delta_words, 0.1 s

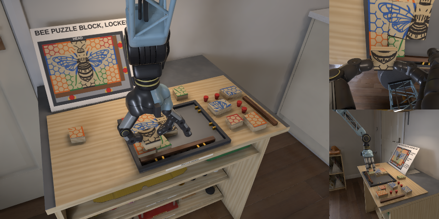R -34 502 517, 2 100 1, 91 -2 41, 42, tips 0 -35 158, 30 104 172, 0 30 160, -30 104 171. Camera 591, 1 62 79, 100 -1 0

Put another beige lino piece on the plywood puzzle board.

R left 54 near 27 tipaway 0 close 15t500512495i500497502m500480491r500497502
